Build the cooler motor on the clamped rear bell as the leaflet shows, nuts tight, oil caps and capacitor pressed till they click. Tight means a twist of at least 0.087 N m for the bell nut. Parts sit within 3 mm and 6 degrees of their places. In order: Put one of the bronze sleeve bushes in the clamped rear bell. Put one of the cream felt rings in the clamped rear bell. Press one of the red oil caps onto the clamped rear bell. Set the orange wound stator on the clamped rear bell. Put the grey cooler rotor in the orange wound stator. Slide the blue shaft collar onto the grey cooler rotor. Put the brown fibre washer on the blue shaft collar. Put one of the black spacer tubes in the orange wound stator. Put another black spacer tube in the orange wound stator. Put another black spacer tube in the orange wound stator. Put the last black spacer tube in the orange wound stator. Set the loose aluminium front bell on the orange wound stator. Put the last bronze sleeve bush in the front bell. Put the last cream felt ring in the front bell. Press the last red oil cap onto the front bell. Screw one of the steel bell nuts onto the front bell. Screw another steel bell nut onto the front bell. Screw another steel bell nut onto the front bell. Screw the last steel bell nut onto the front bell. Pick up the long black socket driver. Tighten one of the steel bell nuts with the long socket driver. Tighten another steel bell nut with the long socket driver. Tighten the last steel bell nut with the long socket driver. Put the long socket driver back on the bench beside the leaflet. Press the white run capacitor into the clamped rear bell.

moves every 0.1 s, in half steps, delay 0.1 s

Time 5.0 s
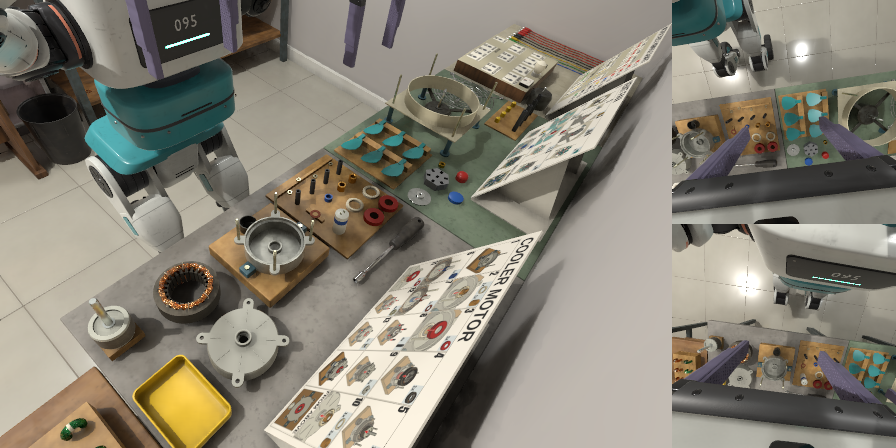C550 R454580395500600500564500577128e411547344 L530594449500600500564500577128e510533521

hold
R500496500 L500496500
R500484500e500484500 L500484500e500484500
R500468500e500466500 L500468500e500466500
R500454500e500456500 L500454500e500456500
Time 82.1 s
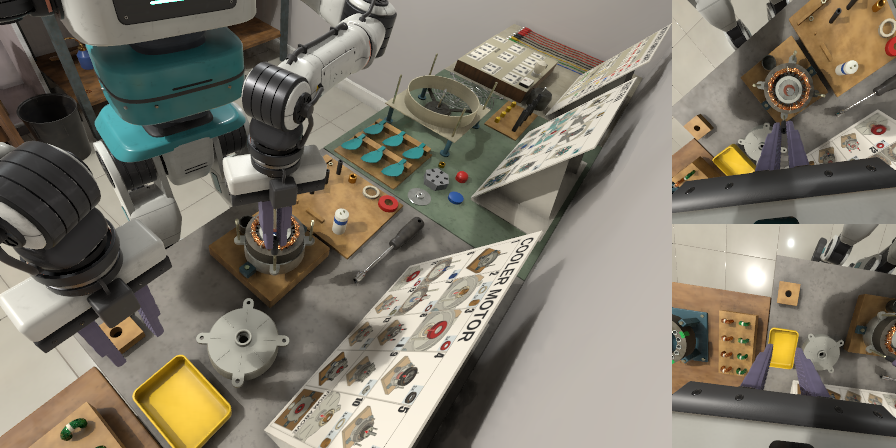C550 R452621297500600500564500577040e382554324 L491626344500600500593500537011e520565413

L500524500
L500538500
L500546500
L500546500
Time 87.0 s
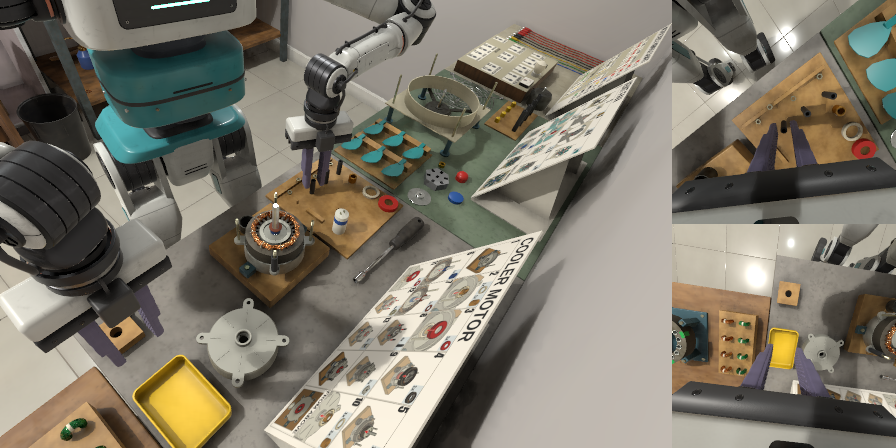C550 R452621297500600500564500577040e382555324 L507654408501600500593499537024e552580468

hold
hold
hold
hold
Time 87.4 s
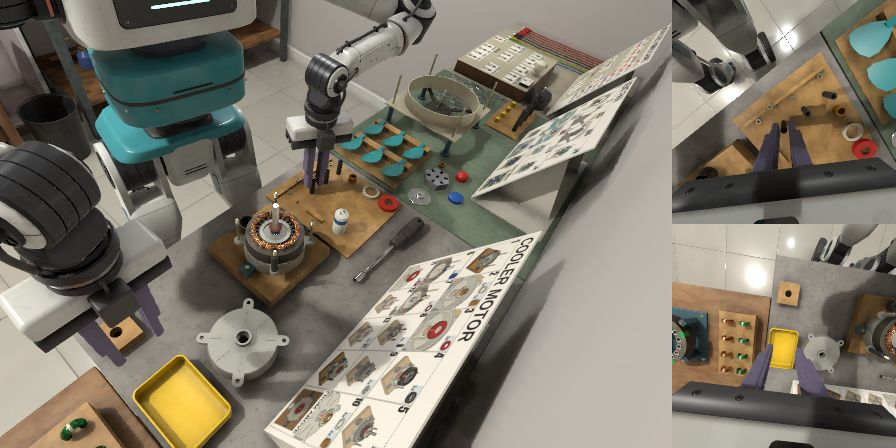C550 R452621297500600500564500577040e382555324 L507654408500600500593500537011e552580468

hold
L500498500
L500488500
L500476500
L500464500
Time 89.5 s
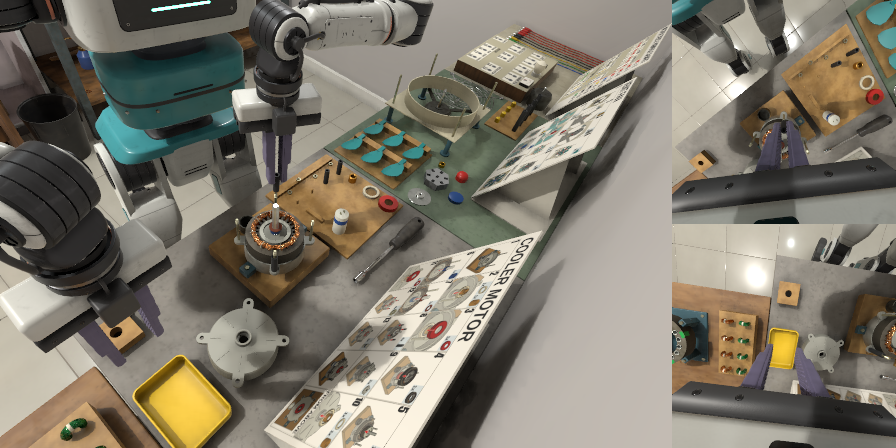C550 R452621297500600500564500577040e382556324 L488623378500600500593500537011e539566431

L500502500
L499502499
L499504499
L499506499
L500508500
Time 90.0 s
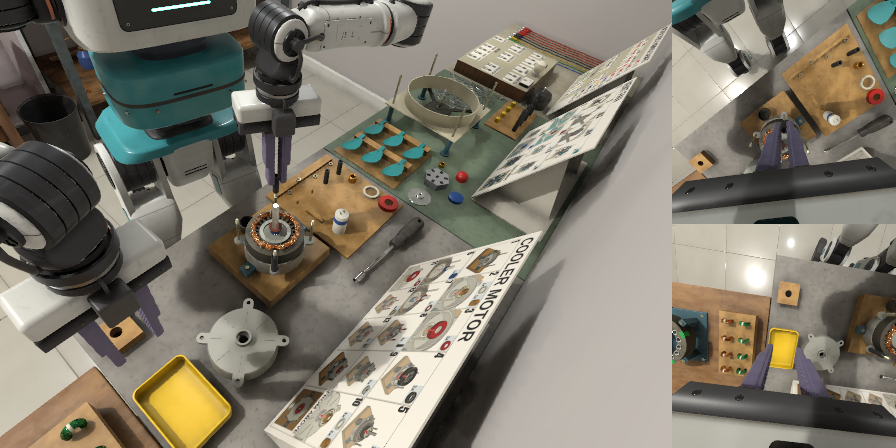C550 R452621297500600500564500577040e382556324 L488623377500600500593500537011e539566431

L500508500
L500508500
L500508500
L500506500
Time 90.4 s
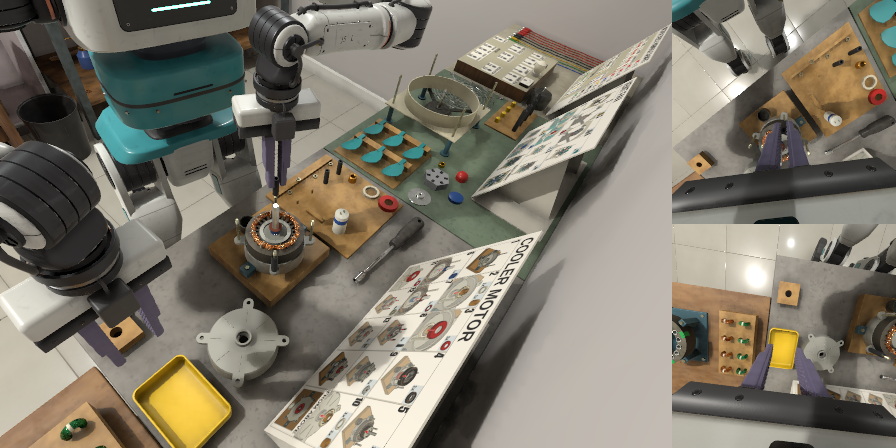C550 R452621297500600500564500577040e382556324 L488625377500600500593500537011e539567431

hold
hold
hold
L500516500
L500534500
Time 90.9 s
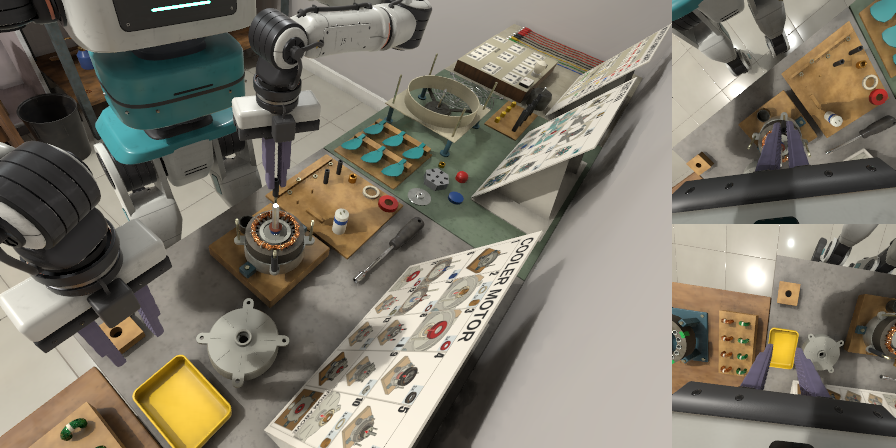C550 R452621297500600500564500577040e382556324 L488626377500600500593500537011e539567431

L500546500
L500548500
L500540500
L500530500
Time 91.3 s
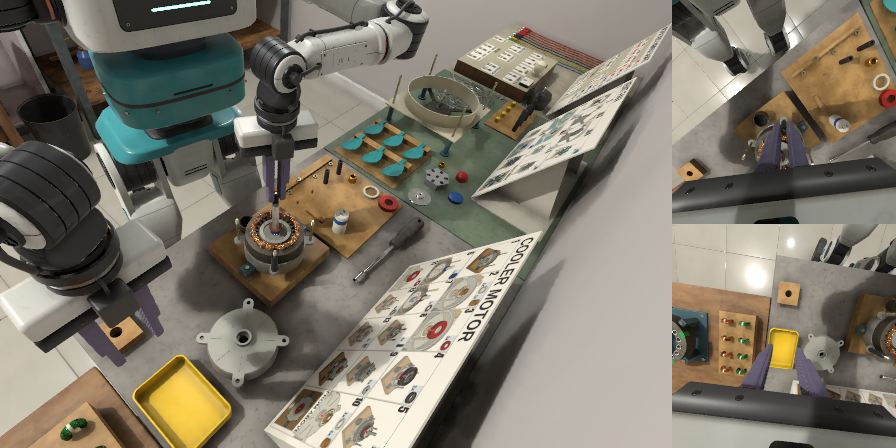C550 R452621297500600500564500577040e382556324 L488635377500600500593500537011e539572432

L500518500
L500508500500500500514
L500502500500500500509
hold
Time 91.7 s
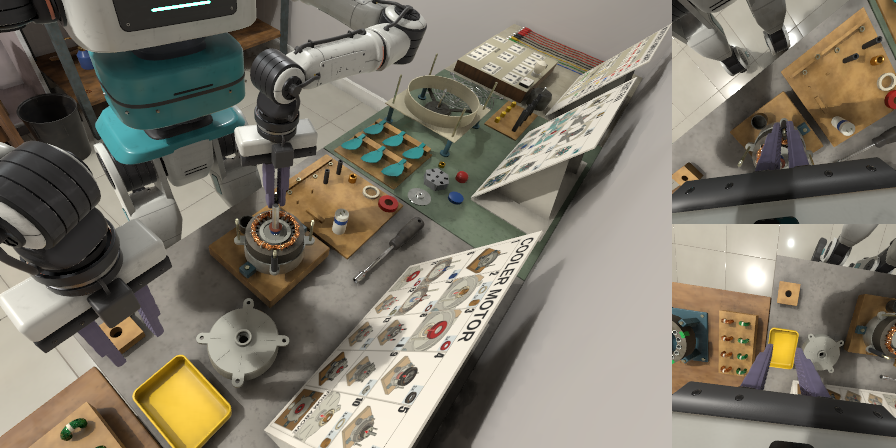C550 R452621297500600500564500577040e382556324 L488639377500600500593500537011e539574432

hold
hold
hold
L500496500
L500488500
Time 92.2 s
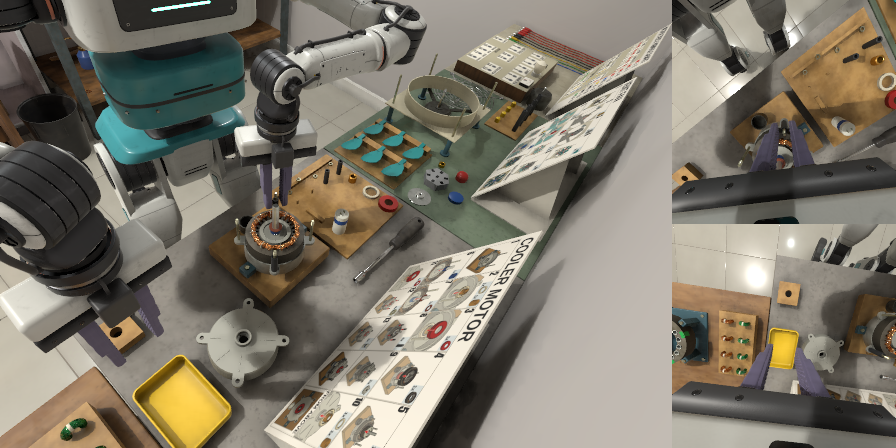C550 R452621297500600500564500577040e382556324 L488639377500600500593500537020e539575432

L500476500
L500462500
L501452501500500500504e501468499
L508456509
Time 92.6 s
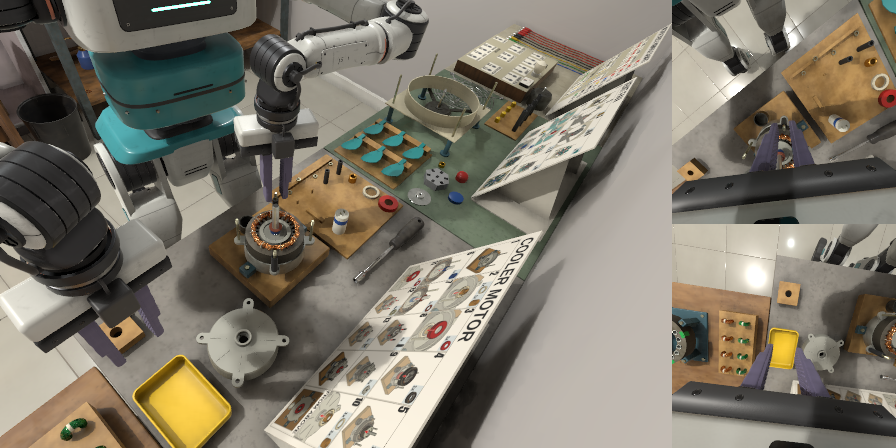C550 R452621297500600500564500577040e382556324 L488633377500600500593500537020e539572432

L513468520500498500500
L525494539500494500500
L537516555500494500500
L544534566501494501500
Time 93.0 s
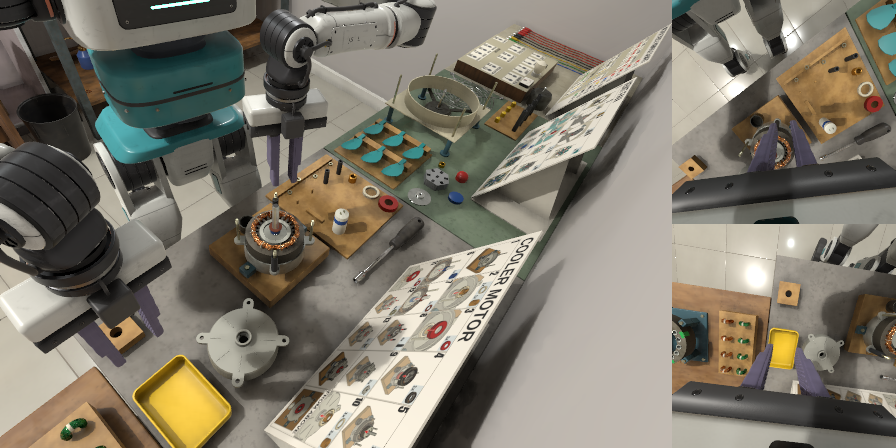C550 R452622297500600500564500577040e382555324 L492628384500600500592500540024e543568436

L548540570501494501500
L548544570501494499500
L547544571501492499500
L547544571500492500500
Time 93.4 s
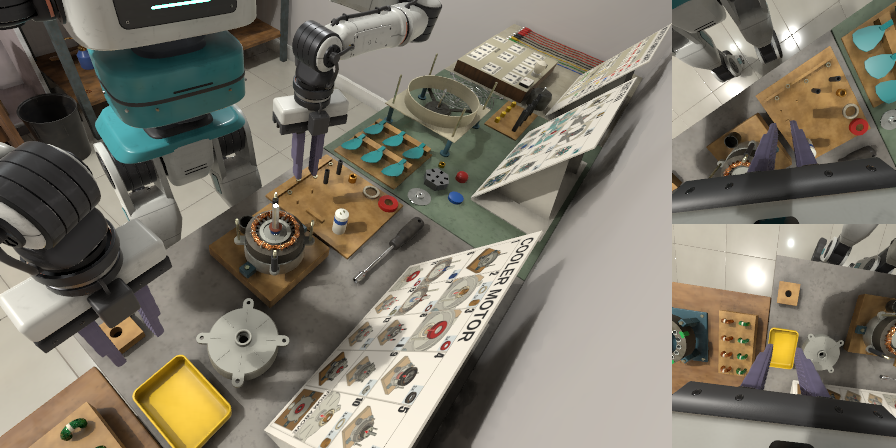C550 R452621297500600500564500577040e382555324 L502637399500600500590500544024e550573454

L547544569500494500500
L540538561501494499500
L533532551503494500500
L525522536e501494548
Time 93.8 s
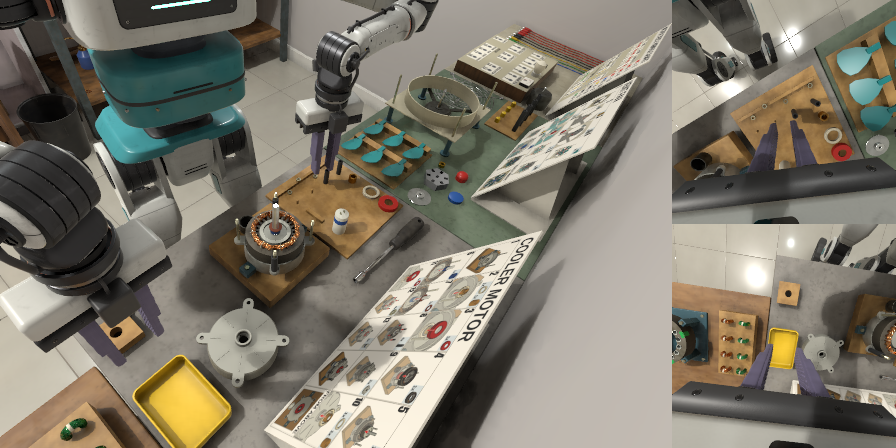C550 R452621297500600500564500577040e382555324 L512646413500600500587500549024e553576474

L516514523500498500500
L508506512
hold
hold
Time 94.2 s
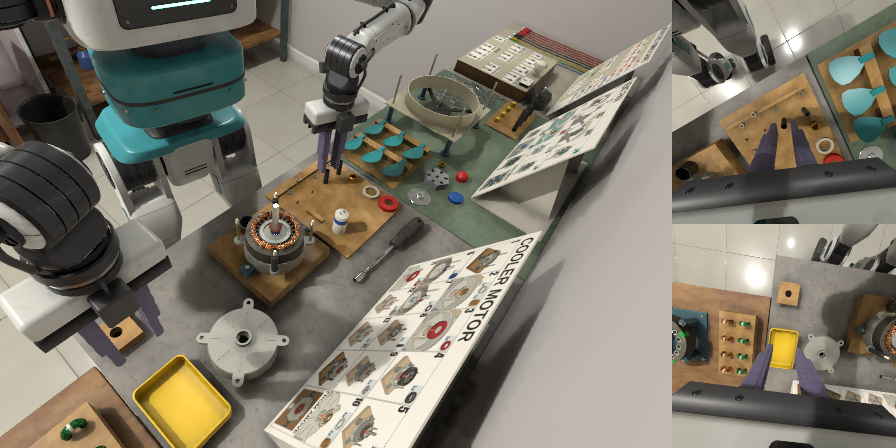C550 R452621297500600500564500577040e382555324 L515649418500600500587500550024e553575482

hold
L500510500
L500520500
L501522499
L501518499
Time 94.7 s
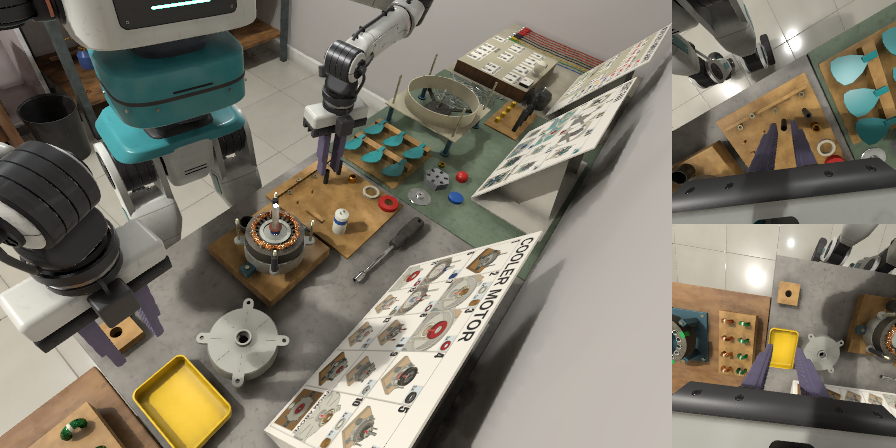C550 R452621297500600500564500577040e382555324 L515652418500600500587500550024e553576482

L500510500
L499504499
hold
L500500500500500500483
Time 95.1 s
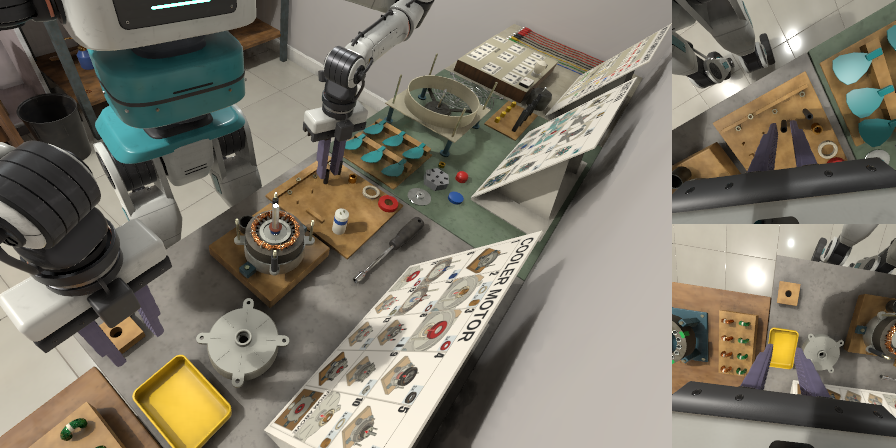C550 R452621297500600500564500577040e382555324 L515654417500600500587500550024e553577482

hold
hold
hold
hold
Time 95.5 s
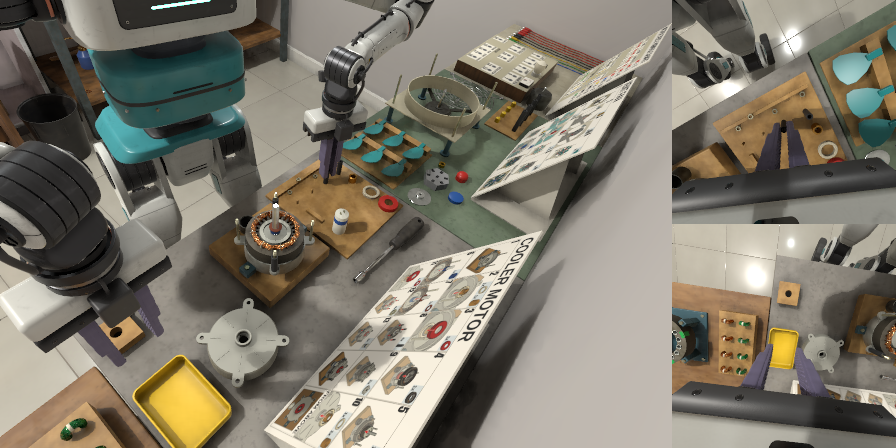C550 R452621297500600500564500577040e382555324 L515653417500600500587500550011e553577482

hold
L500494500
L500484500
L500470500
L499456501
L493446493501494499500
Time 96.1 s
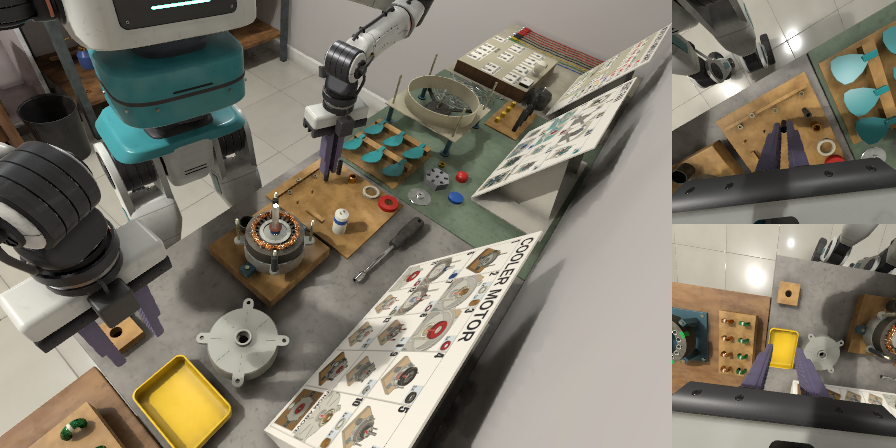C550 R452621297500600500564500577040e382555324 L515650417500600500587500550011e553576482

L483442475501484499500
L468442453500476500500
L455448436501472501500e498484409
L446454427501470501500e489478393
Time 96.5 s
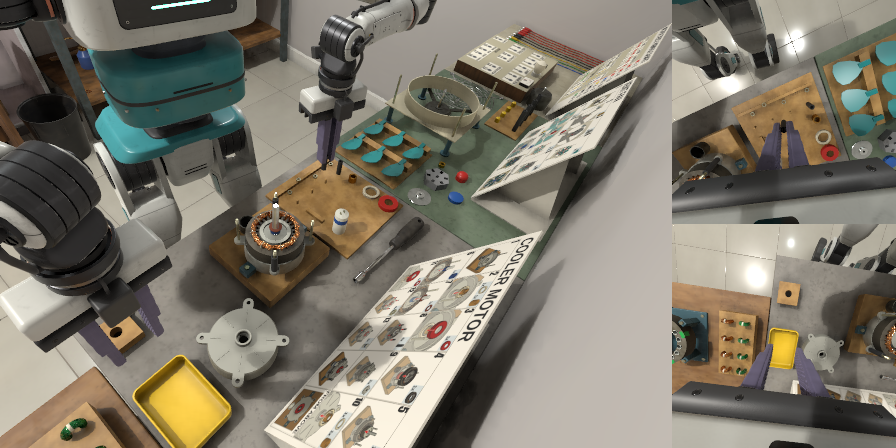C550 R452621297500600500564500577040e382555324 L511637412501600500581500559011e553572474

L444456424500470500500
L444456424499470499500
L445458423497470500500
L445462423499470501500
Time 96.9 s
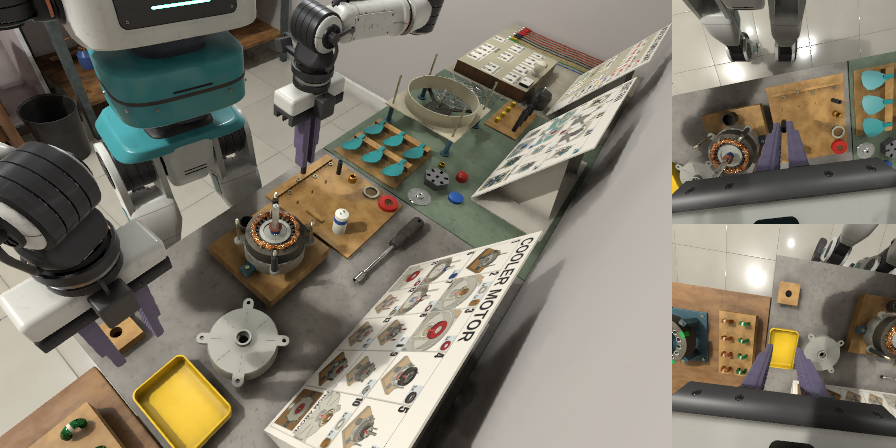C550 R452622297500600500564500577040e382555324 L499627396501600501565499576011e549568450

L443468420499470501500
L441476418499470501500
L440484417497470500500
L441490418497470500500
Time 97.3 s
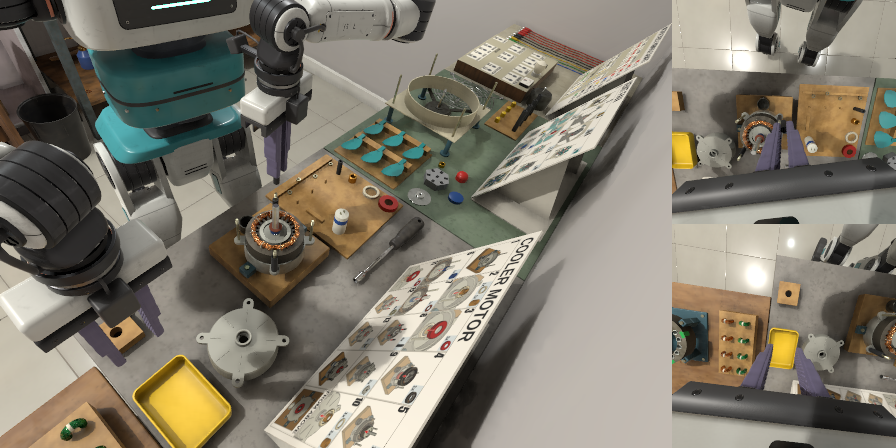C550 R452621297500600500564500577040e382555324 L486620378500600502546499589011e539564430

L445496423497472500500
L455506436497476500500e445490452
Re500498500 L471520456497482500500
L485522475497488500500e484512485
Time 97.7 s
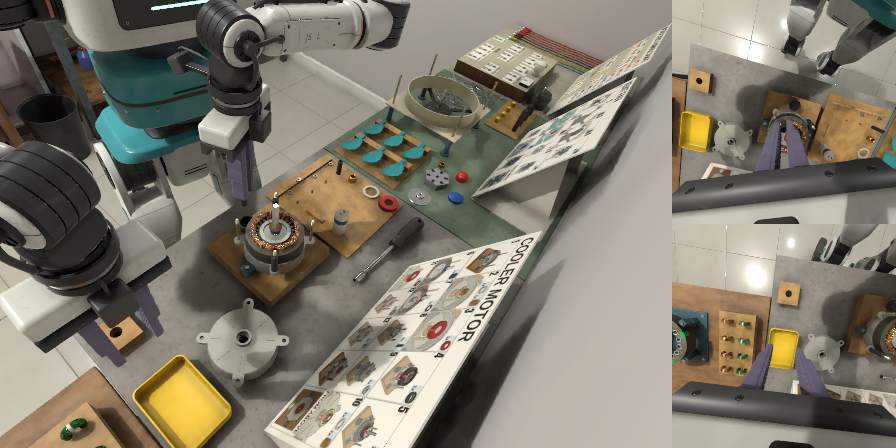C550 R452622297500600500564500577040e382556324 L474619362500600501526499597011e525562416

Re500490500 L496516490e496514496
L500512500
hold
L500498500
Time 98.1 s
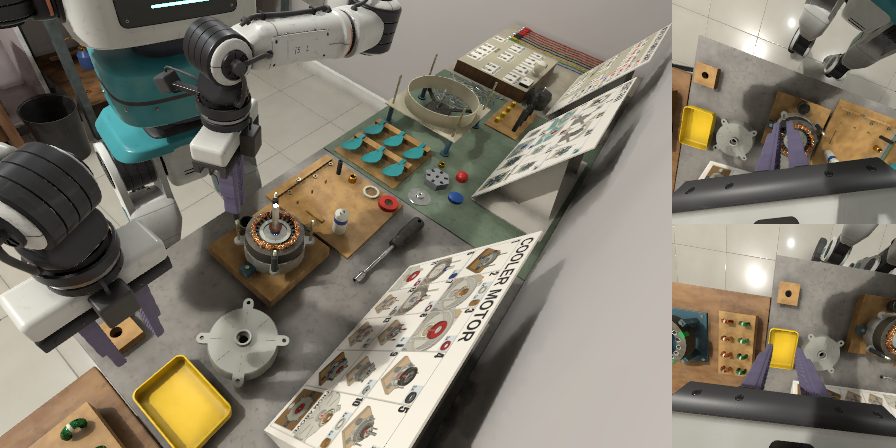C550 R452622297500600500564500577040e382555324 L472623359500600500521500598011e522563414

hold
hold
L500502500
L501504501
L501506501
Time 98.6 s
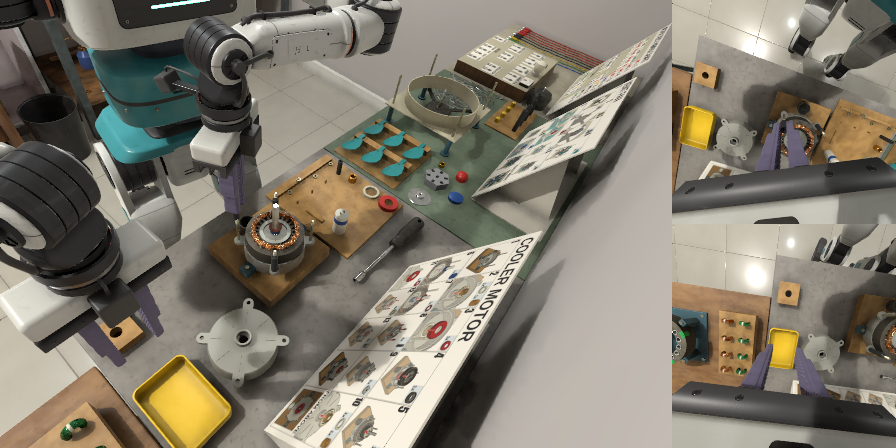C550 R452621297500600500564500577040e382554324 L472623359500600500521500598011e523563414

L500508500
L500510500
L500512500
L500510500
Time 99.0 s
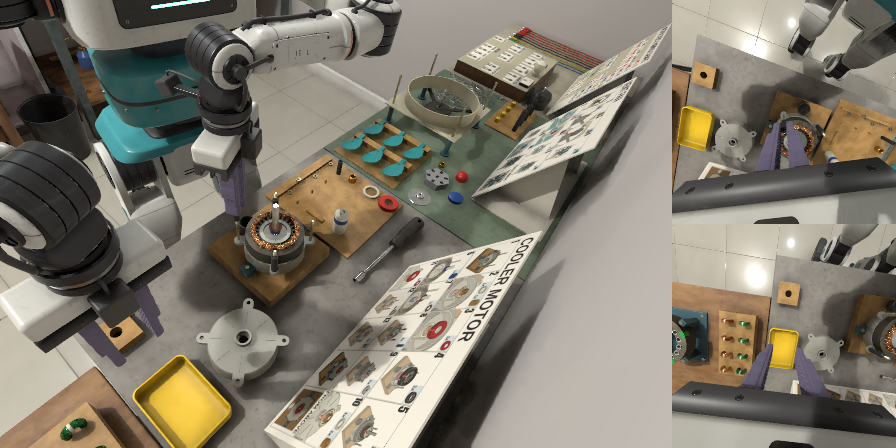C550 R452621297500600500564500577040e382554324 L472625359500600500521500598011e523564414

L500504500
hold
hold
L500516500
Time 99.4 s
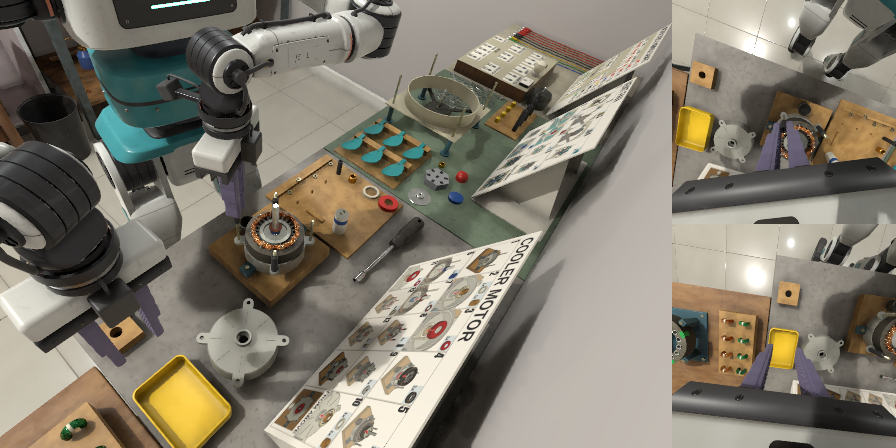C550 R452621297500600500564500577040e382554324 L473626359500600500521500598011e523565414

L500532500
L500544500
L500548500
L500542500
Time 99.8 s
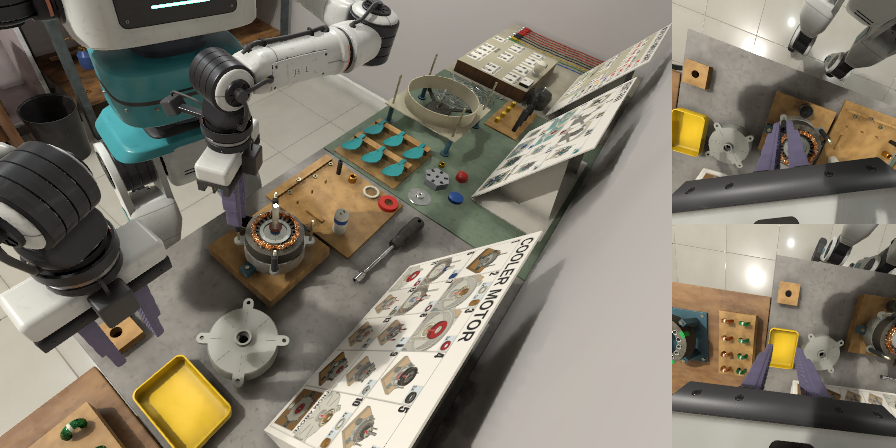C550 R452621297500600500564500577040e382554324 L473633359500600500521500598011e523568414

L500530500
L500518500
L500508500500500500515
L500500500500500500509
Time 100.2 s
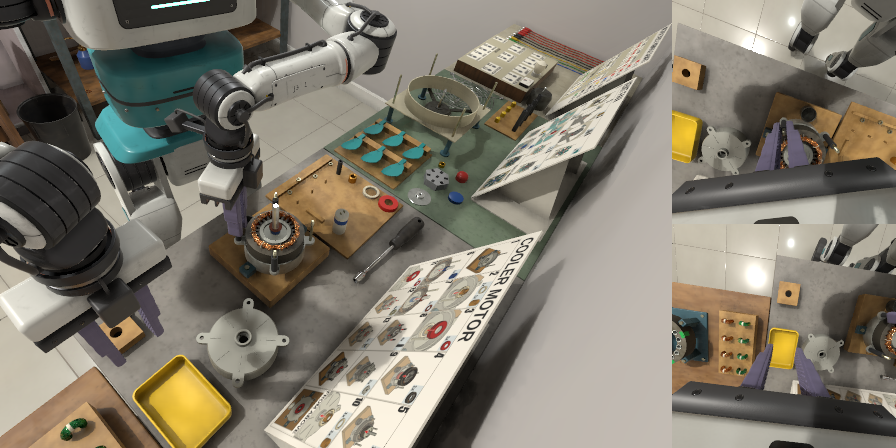C550 R452621297500600500564500577040e382554324 L473639359500600500521500598011e523572415

L500500500
hold
hold
hold
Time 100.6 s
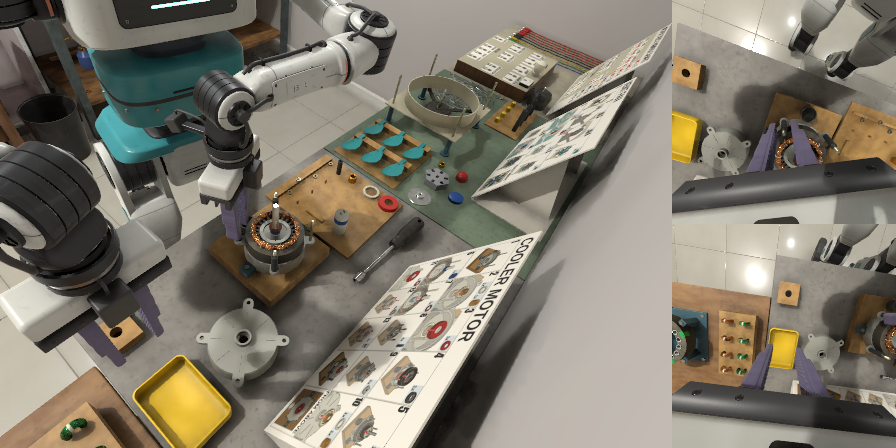C550 R452621297500600500564500577040e382554324 L473639359500600500521500598021e523572415

L500498500
L500488500
L500474500
L500462500
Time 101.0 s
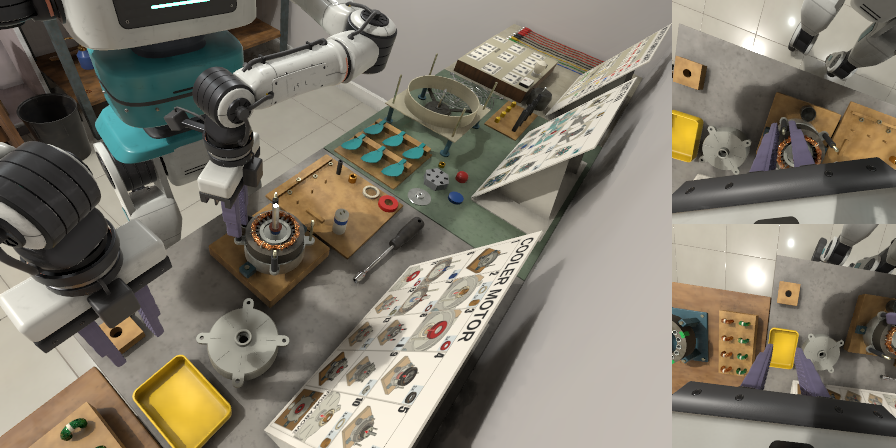C550 R452621297500600500564500577040e382554324 L473637359500600500521500598020e523572415

L503454503501500501504e501472499
Re501506499 L512456516e517472509
L525464534500500500500
L543482558
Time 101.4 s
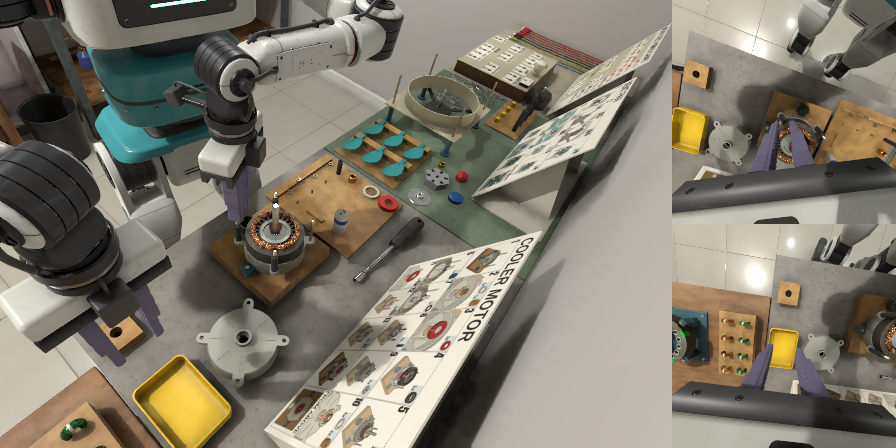C550 R452622297500600500564500577040e382555324 L474628361500600500521500598020e524567416

L556496576
L562508585
L563514586
L564520585e557508589
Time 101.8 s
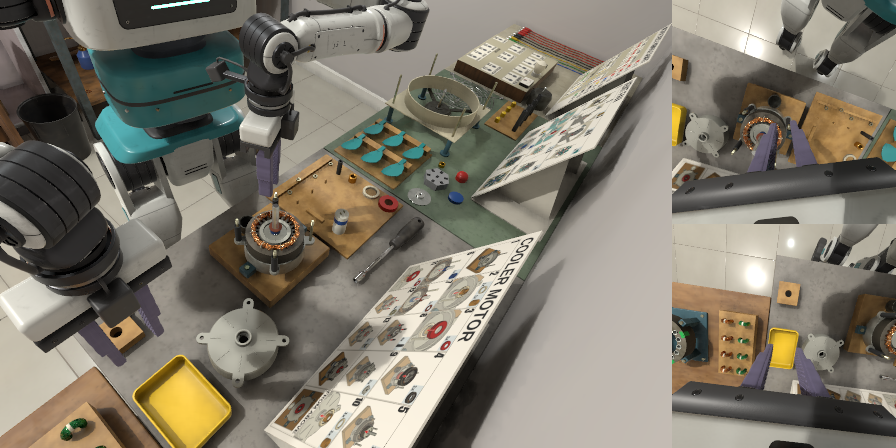C550 R452621297500600500564500577040e382555324 L486627378500600500521500598024e538567429

L563526583e551508594
L560534583
L559538582
L559540582
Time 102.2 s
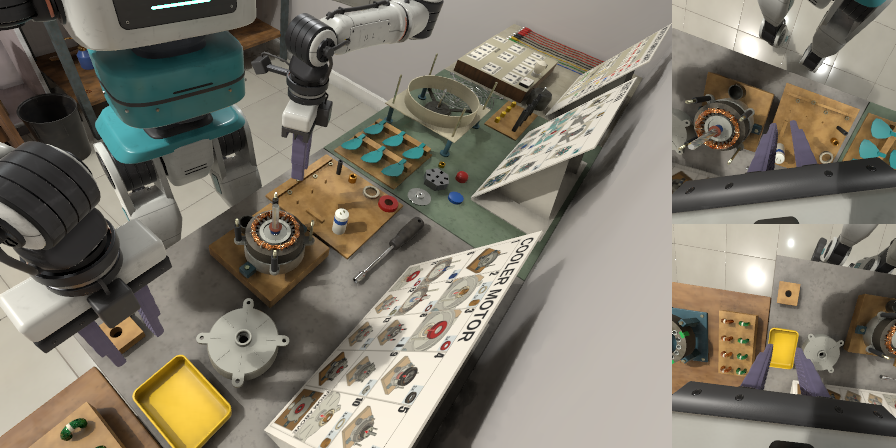C550 R452622297500600500564500577040e382555324 L500634396500600500521500598024e549570450

L559540582
L560540580
L559538579
L552534572
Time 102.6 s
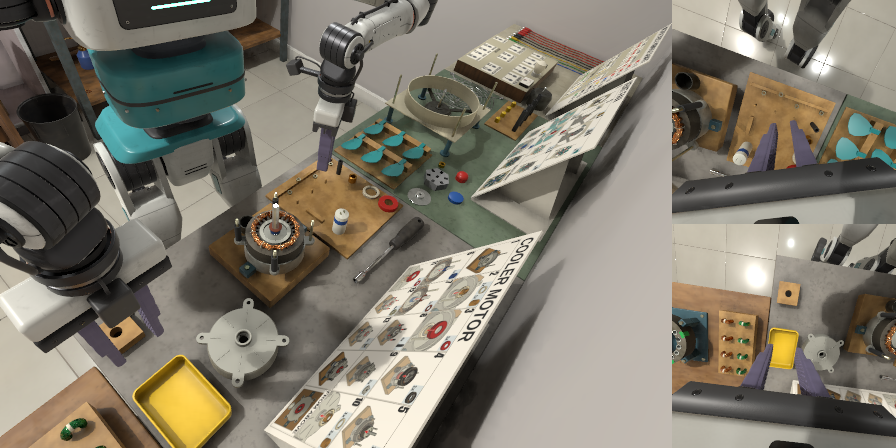C550 R452621297500600500564500577040e382555324 L513642414500600500521500598024e553573475

L546530561
L533522545
L521514529
L509508513
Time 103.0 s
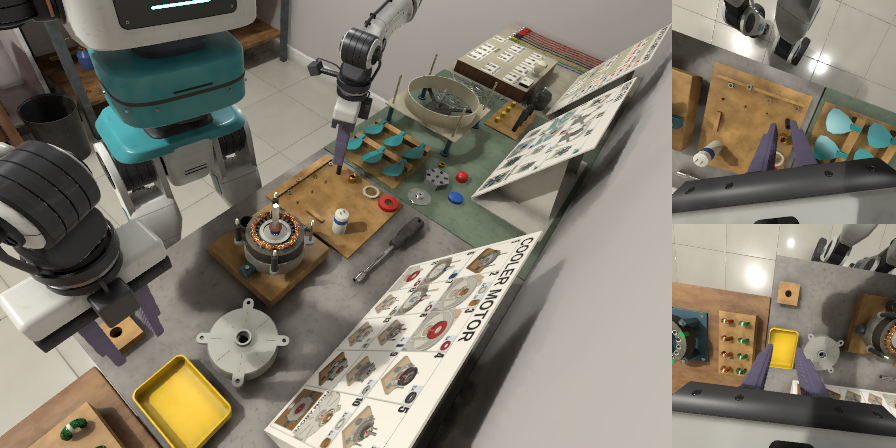C550 R452621297500600500564500577040e382555324 L521648426500600500521500598024e551573494

L503502503
hold
hold
L501510499
L501518499
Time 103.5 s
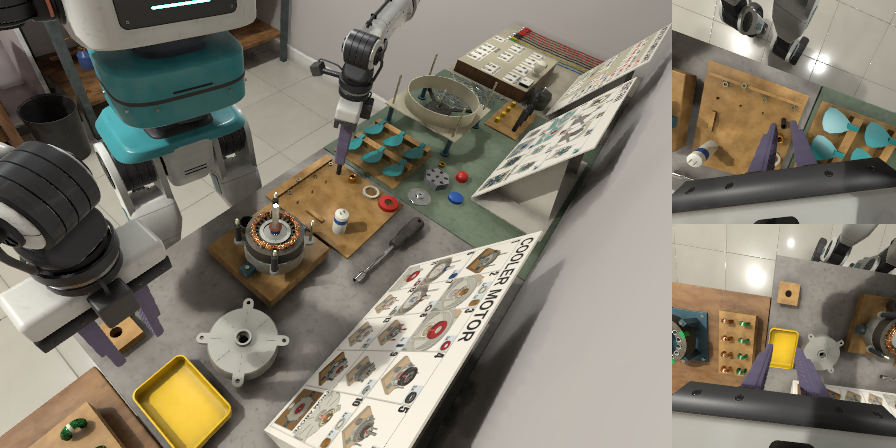C550 R452621297500600500564500577040e382555324 L523649427500600500521500598024e551573496

L500520500e501498499
L500518500499500499500
L500512500
hold
